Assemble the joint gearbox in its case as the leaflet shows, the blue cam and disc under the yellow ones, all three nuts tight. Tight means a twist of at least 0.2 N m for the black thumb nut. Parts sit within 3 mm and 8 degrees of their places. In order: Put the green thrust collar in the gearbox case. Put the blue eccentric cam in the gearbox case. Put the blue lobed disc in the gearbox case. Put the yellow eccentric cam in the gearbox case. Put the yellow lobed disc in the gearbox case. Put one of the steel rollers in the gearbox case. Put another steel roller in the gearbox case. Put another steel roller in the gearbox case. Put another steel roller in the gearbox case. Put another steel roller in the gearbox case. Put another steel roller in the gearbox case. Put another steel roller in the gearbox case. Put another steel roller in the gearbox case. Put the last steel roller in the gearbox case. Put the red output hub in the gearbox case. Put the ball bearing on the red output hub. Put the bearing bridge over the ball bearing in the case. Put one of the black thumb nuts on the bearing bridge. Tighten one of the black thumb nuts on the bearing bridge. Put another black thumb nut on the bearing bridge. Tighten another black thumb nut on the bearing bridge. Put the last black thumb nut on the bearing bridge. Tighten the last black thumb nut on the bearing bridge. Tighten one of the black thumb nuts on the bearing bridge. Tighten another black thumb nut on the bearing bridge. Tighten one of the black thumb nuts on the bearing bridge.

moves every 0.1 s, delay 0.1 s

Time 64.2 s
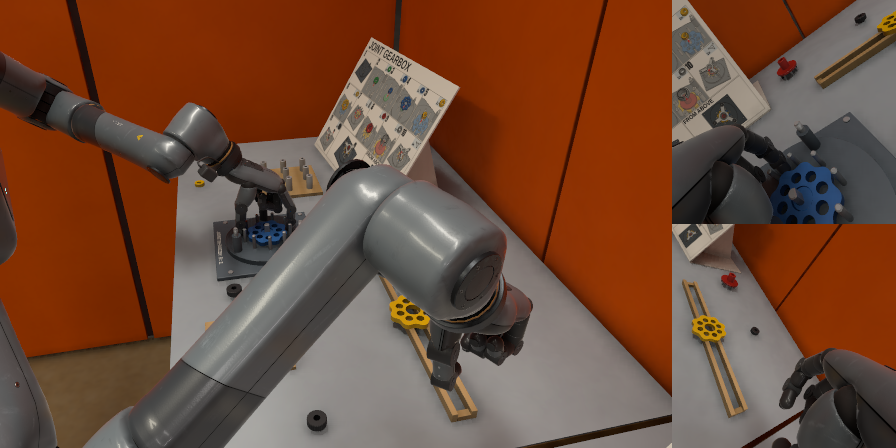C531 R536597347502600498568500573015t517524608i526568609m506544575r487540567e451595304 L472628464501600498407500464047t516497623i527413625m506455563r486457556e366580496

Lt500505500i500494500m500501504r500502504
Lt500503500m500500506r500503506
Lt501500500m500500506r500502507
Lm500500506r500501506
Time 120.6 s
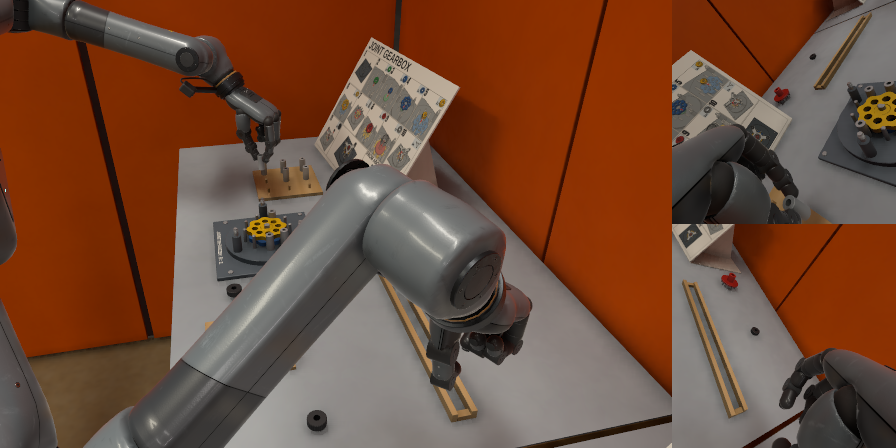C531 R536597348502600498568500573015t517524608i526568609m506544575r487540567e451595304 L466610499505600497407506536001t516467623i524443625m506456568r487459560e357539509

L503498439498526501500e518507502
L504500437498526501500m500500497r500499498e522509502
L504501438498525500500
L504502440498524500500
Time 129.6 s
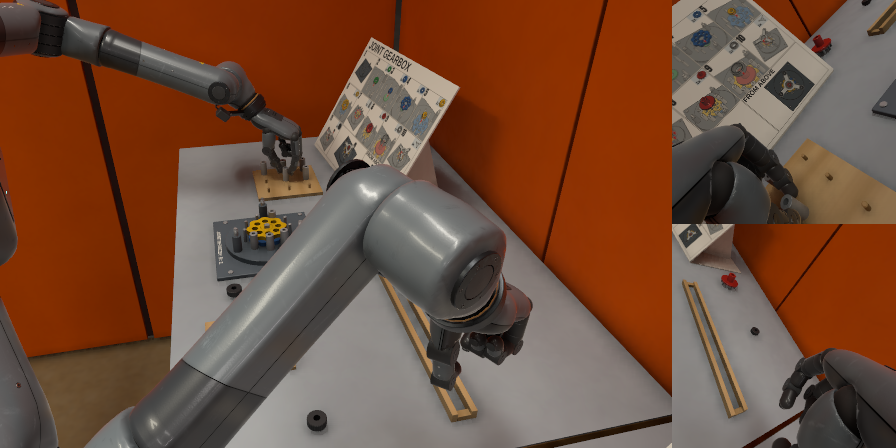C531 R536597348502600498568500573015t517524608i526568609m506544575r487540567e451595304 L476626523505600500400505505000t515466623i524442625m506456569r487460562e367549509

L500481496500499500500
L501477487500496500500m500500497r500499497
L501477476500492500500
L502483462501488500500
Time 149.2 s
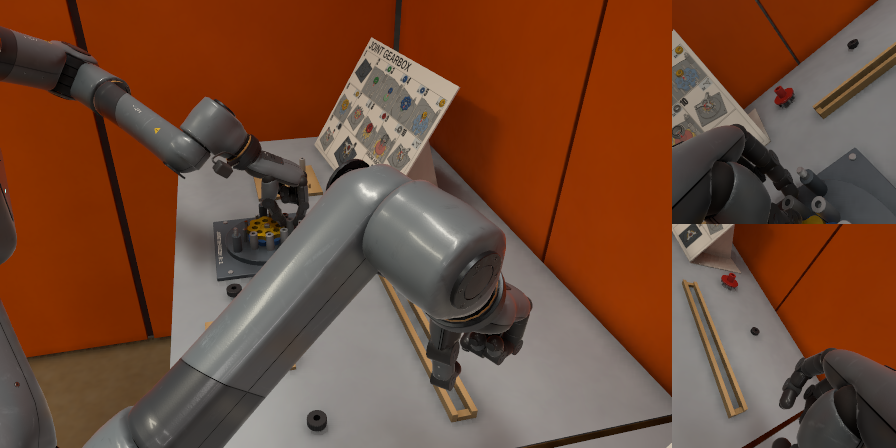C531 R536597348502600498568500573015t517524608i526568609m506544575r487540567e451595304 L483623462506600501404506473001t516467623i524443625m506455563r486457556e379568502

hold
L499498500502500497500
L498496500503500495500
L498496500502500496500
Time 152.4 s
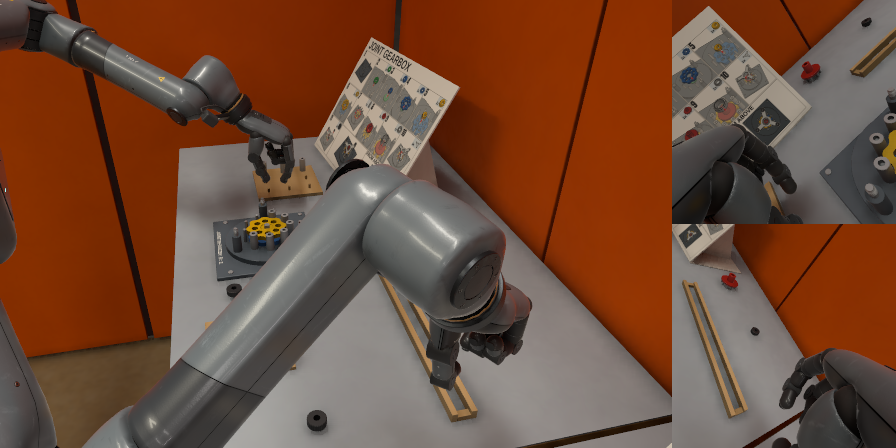C531 R536597348502600498568500573015t517524608i526568609m506544575r487540567e451595304 L471618501502600501400502491008t516471623i525436625m506456575r487460566e359543509

L484500557500507502500
L485500552500507502500
L488504542500506501500
L491507531500505501500
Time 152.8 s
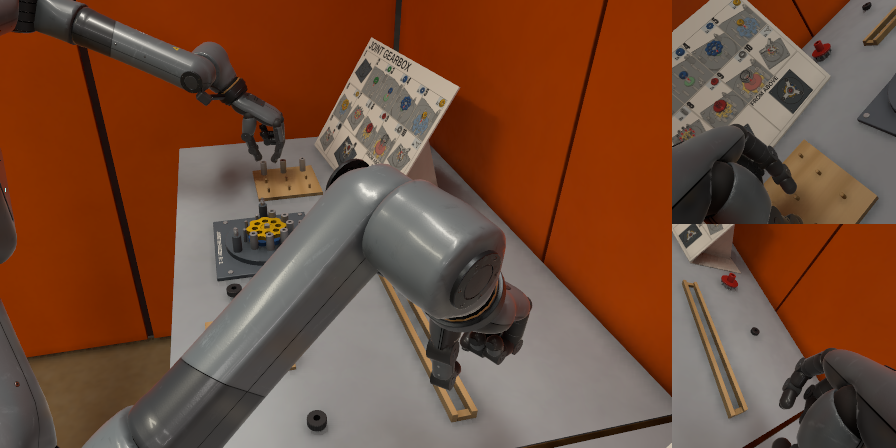C531 R536597348502600498568500573015t517524608i526568609m506544575r487540567e451595304 L465618525501600501400501501008t516471623i525436625m506456575r487460566e359538509

L494509518
L496509509500501501500
L498506503
L500502500
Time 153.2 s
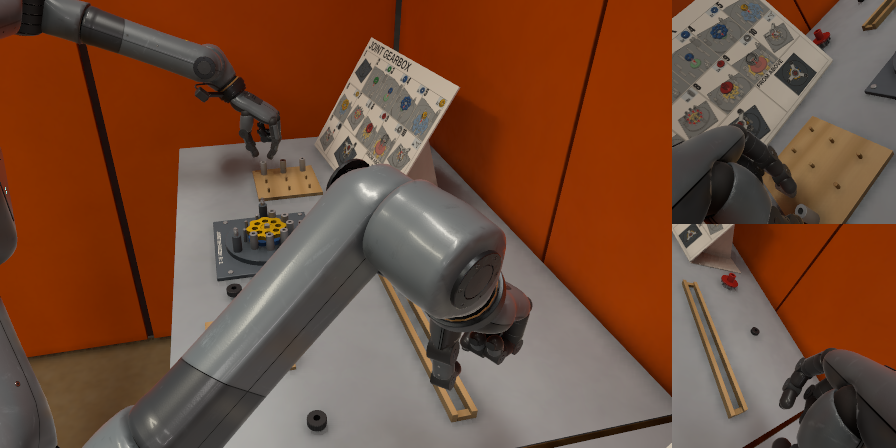C531 R536597348502600498568500573015t517524608i526568609m506544575r487540567e451595304 L462621532500600500400500505008t516471623i525436625m506456575r487460566e360540509

hold
hold
L500500500500500498500t500503500i500497500
L499502500500500496500
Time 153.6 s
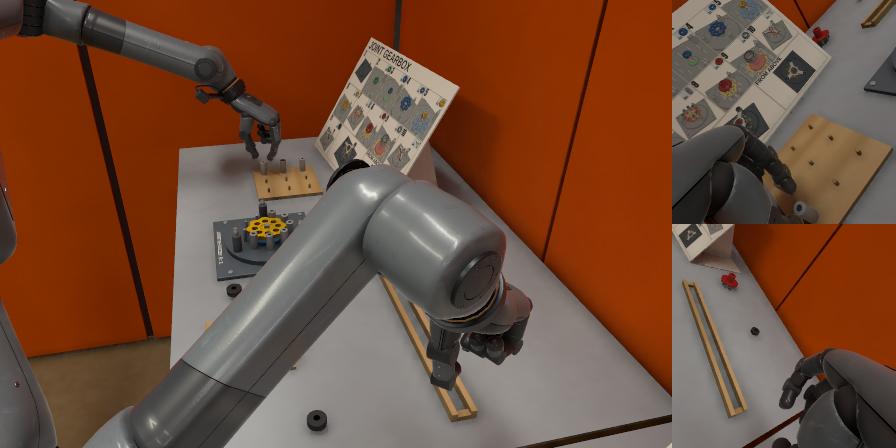C531 R536597348502600498568500573015t517524608i526568609m506544575r487540567e451595304 L462622532500600500400500505008t516471623i525436625m506456575r487460566e360540509

L499507500500501496500
L499511500
L500511500500500499500
L500508501
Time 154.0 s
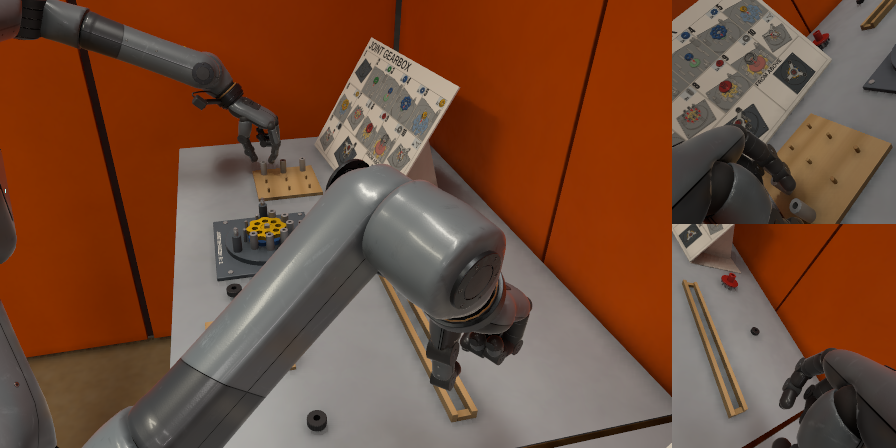C531 R536597348502600498568500573015t517524608i526568609m506544575r487540567e451595304 L462625532504600500400504506013t516474623i525433625m506456575r487460566e360543509

L500505500
hold
hold
hold
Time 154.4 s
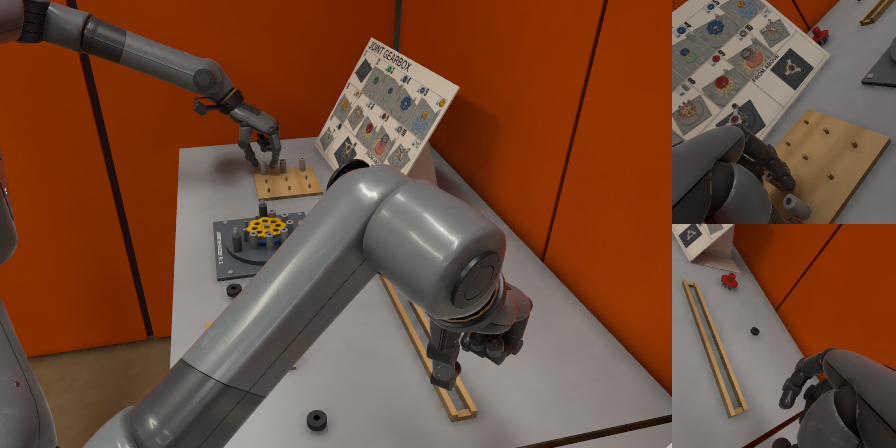C531 R536597348502600498568500573015t517524608i526568609m506544575r487540567e451595304 L462627532505600500400505505013t516474623i525433625m506456575r487460566e360543509

Lt501495500i500504500
hold
Li500504500
Lt500497500i499504500
Lt500497500i500504500
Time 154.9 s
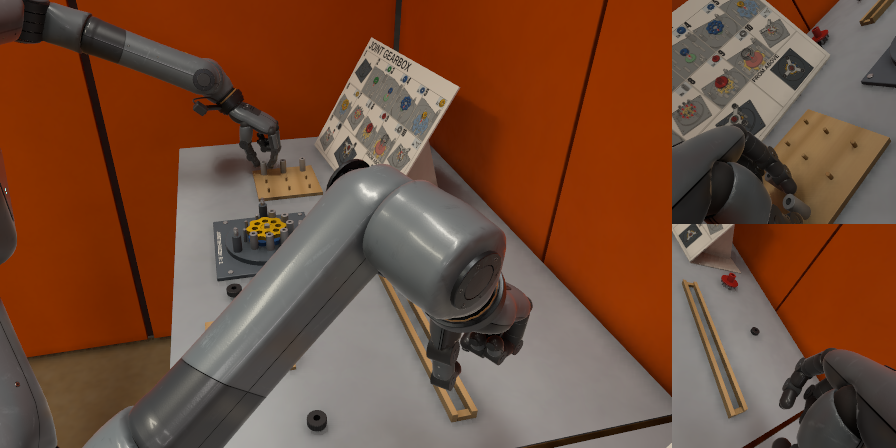C531 R536597348502600498568500573015t517524608i526568609m506544575r487540567e451595304 L462627532505600500400505505006t517469623i525437625m506456575r487460566e360543509

Li500505500
Lt500497500i500504500
Lt500499500i500502499
Lt501496499i500505498m500500499r500500499
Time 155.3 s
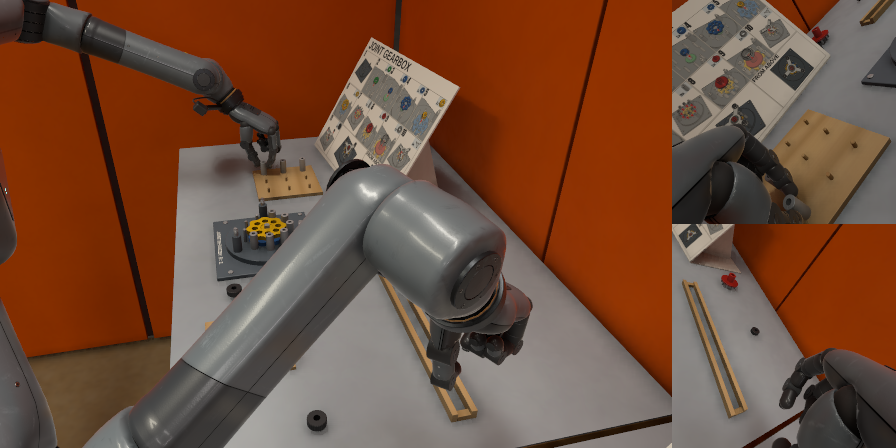C531 R536597348502600498568500573015t517524608i526568609m506544575r487540567e451595304 L462627532505600500400505505002t517468623i525441625m506456575r487460566e360543509

Lt501492497i499508496m500500497r500500497
L500498500t501491497i499509497
L500494500t501490497i499509497m500500497r500500497
L500486498t502491498m500500497r500500497
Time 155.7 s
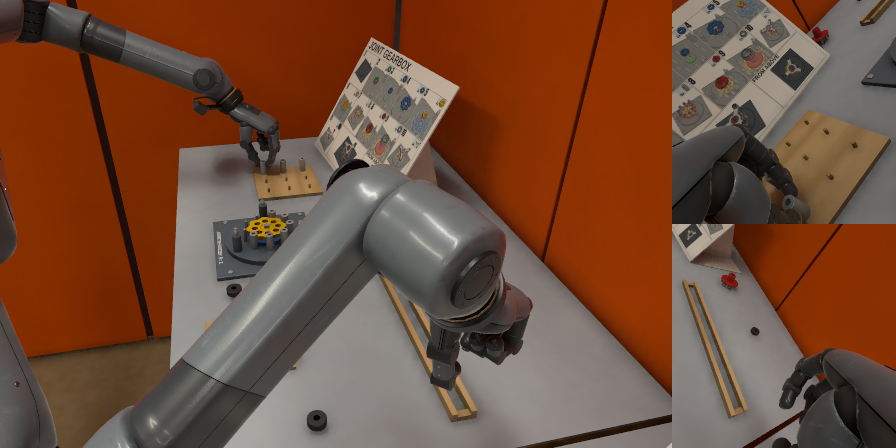C531 R536597348502600498568500573015t517524608i526568609m506544575r487540567e451595304 L462626532505600500400505505001t516466623i524442624m506456572r487460563e360543509

L499479494m500500497
L499476485500499500500m500500497r500500497e491482500
L500477472500497501500
L500483458499495501500m500500497r500499497
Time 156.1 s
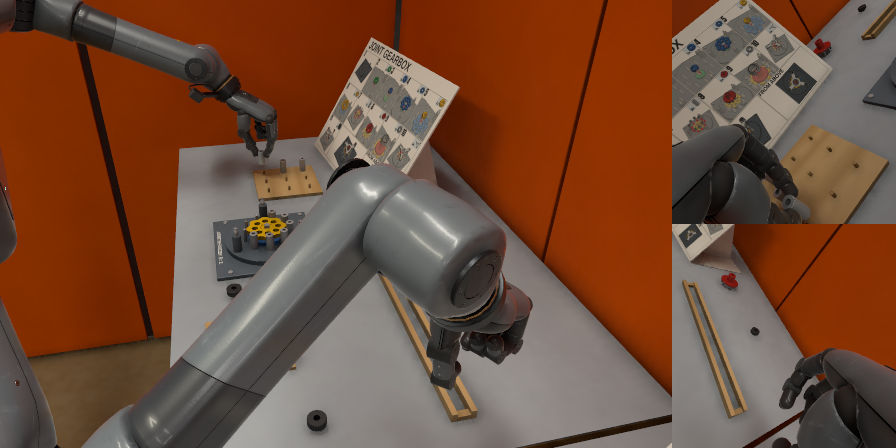C531 R536597348502600498568500573015t517524608i526568609m506544575r487540567e451595304 L462616525504600501400504503001t516466623i524442624m506456568r487460560e356536509

L500491446499494501500
L501497438499494502500m500500497r500499498
L502499436500494502500
L502500436500494501500
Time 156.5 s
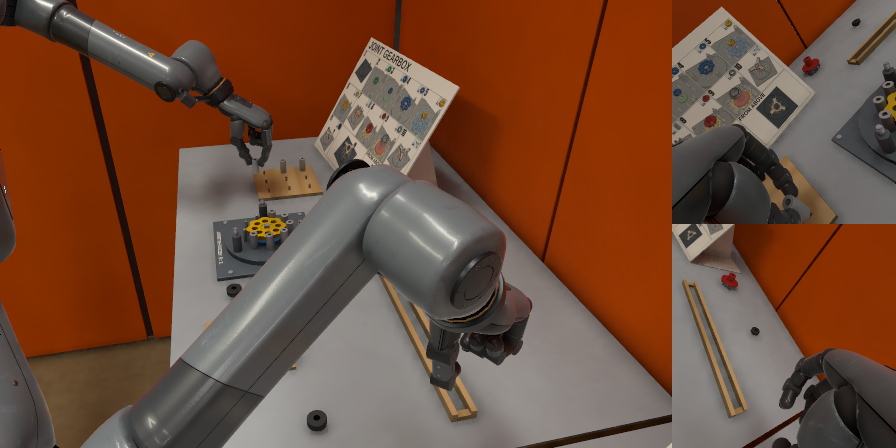C531 R536597348501600498568500573015t517524608i526568609m506544575r487540567e451595304 L462614500501600501400501494001t516466623i524442624m506456565r487459557e353537508

L502500435499493501500m500499498r500498499
L502500436499493501500
L502500437500494501500e521526501
L501500444500495501500
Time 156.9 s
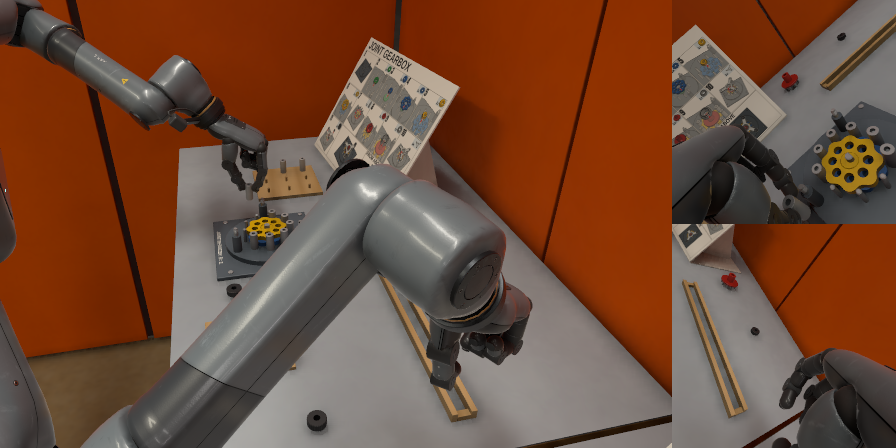C531 R536597348502600498568500573015t517524608i526568609m506544575r487540567e451595304 L463614472500600500401500484001t516466623i524442624m506455563r486457556e359547508

L501500455500496501500
L500502470499497501500
L500506483
L500507493
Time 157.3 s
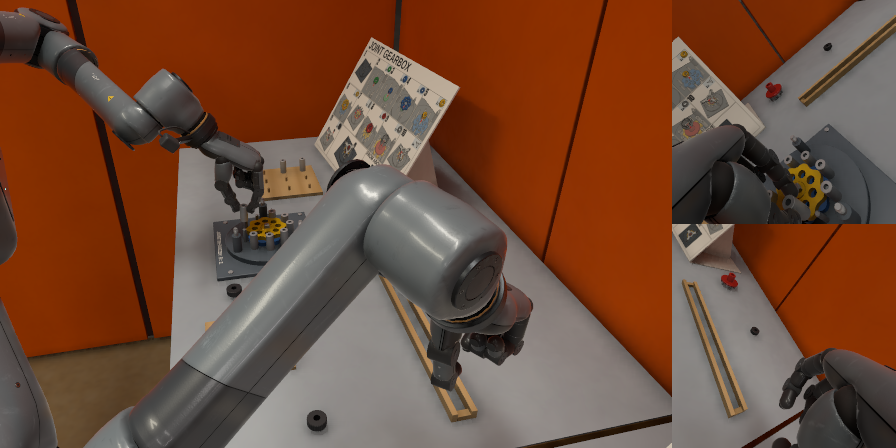C531 R536597348502600498568500573015t517524608i526568609m506544575r487540567e451595304 L463615457499600500402499480001t516466623i524442624m506455563r486457556e366556507

L499505498
L500501500500500500500
L500500500
hold
hold
